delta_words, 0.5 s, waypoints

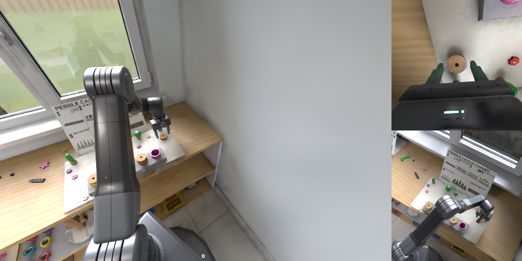R -208 655 660, 0 100 0, -85 0 -53, 66. Base. Camera 701, 0 69 73, 100 0 0

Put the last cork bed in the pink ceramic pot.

R down 10 near 1 close 24 B500500500
